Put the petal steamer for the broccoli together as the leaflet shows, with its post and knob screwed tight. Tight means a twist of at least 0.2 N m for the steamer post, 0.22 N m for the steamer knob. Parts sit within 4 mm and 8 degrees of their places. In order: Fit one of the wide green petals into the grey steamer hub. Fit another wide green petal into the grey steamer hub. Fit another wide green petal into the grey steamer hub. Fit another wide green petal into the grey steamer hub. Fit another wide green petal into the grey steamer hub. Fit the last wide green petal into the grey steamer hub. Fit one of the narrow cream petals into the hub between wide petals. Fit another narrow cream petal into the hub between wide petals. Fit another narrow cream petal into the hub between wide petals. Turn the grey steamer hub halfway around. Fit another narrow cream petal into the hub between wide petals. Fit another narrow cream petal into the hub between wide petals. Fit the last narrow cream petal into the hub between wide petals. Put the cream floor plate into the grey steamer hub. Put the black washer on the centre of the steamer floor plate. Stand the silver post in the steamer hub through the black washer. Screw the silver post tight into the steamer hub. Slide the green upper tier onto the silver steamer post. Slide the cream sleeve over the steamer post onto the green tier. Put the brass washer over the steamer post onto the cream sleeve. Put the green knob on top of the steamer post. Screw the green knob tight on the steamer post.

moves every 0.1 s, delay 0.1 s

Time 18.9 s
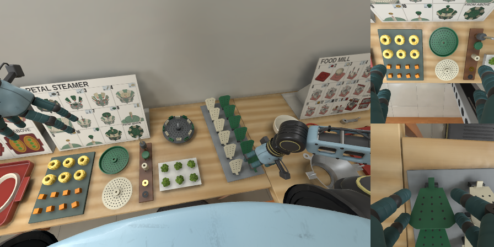C558 R573642294500600500402499480040t519470631i519526630m481538631r481462631e625548255 L409579298500600500599500515112t519566631i519434631m481434631r481566631e372545234 E491557

hold
hold
Rm500497499r500502499
Rr500503499
hold
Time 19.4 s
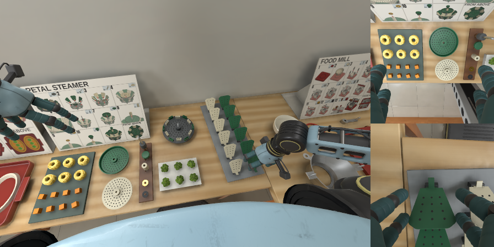C558 R573642294499600500402499480059t519462631i519537631m481539631r481460631e625548255 L409579298500600500599500515112t519566631i519434631m481434631r481566631e372545234 E491557

Rm500497500
Rm500496500r500504500
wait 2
R500498500r500504500
R500496500m500495500r500505500
R500492500
R500490499
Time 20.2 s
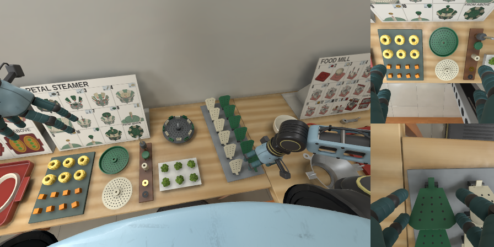C558 R572641294499600500402499480060t519462631i519538631m481539631r481461631e625547255 L409579298500600500599500515112t519566631i519434631m481434631r481566631e372545234 E491557

R500489499m500494500
R500488498r500505500
R501488499r500506501
R500488499
R500490499m500494500
